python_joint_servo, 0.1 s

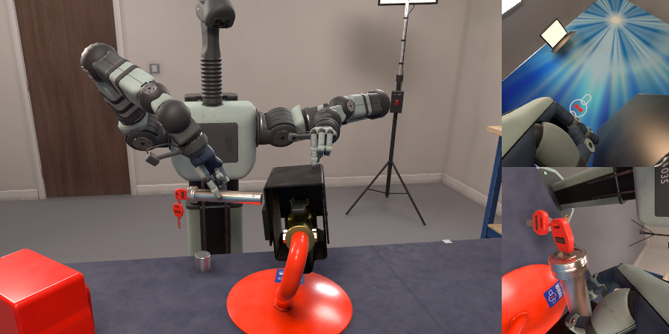R joints 142 15 41 95 6 -53 -157, 483 4 236, 50 42 -76, -87 29 -40, 20, tips 12 24 104, 20 55 106, 6 57 106, -9 36 47. L joints 151 74 45 133 22 27 -62, 520 206 314, 66 -24 -71, -67 24 -71, 0, tips 17 -37 68, 14 -40 105, 5 -37 62, -9 -34 56. Torso joints 731. Camera 1323 -25 565, -95 11 -30, 12 99 0
right.servo_j([2.474, 0.265, 0.722, 1.664, 0.097, -0.925, -2.748])
right.gripper.move(0.020)
right.move_thumb(0.012, 0.024, 0.104)
right.move_index(0.020, 0.055, 0.106)
right.move_middle(0.006, 0.057, 0.106)
right.move_ring(-0.009, 0.036, 0.047)
left.servo_j([2.640, 1.296, 0.784, 2.328, 0.385, 0.475, -1.085])
left.gripper.move(0.000)
left.move_thumb(0.017, -0.037, 0.068)
left.move_index(0.014, -0.040, 0.105)
left.move_middle(0.005, -0.037, 0.062)
left.move_ring(-0.009, -0.034, 0.056)
torso.move(0.731)

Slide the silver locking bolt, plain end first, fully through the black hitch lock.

right.servo_j([2.478, 0.267, 0.723, 1.666, 0.097, -0.926, -2.746])
right.gripper.move(0.005)
right.move_thumb(0.012, 0.042, 0.098)
right.move_index(0.018, 0.044, 0.102)
right.move_middle(0.005, 0.048, 0.102)
left.servo_j([2.642, 1.299, 0.783, 2.329, 0.387, 0.474, -1.086])
left.move_thumb(0.018, -0.037, 0.068)
left.move_index(0.014, -0.041, 0.105)
